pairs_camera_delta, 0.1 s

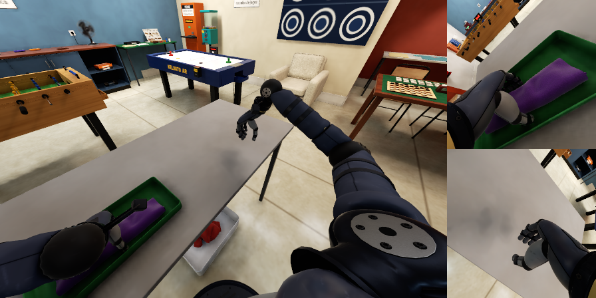R 110 -52 667, 21 81 55, -83 -16 54, 36, tips 15 21 124, 21 72 125, 4 72 125, -12 73 121, -28 75 109. L -302 246 426, -1 74 67, 74 46 -49, 78, tips 14 0 124, 21 -93 125, 4 -93 125, -13 -94 122, -27 -93 108. Base. Camera 487, 0 -75 -66

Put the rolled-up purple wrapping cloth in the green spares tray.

R: position x=+0 y=+0 z=+0 grip=+1 thumb thumb_x=+0 thumb_y=+0 thumb_z=+0 middle middle_x=+0 middle_y=+0 middle_z=+0 little little_x=+0 little_y=+0 little_z=+0 | L: position x=+0 y=-1 z=+1 grip=+1 thumb thumb_x=+0 thumb_y=+0 thumb_z=+0 index index_x=+0 index_y=+0 index_z=+0 middle middle_x=+0 middle_y=+0 middle_z=+0 ring ring_x=+0 ring_y=+0 ring_z=+0 little little_x=+0 little_y=-2 little_z=+0 | base forward=+0 left=+0 turn_left=+0.0
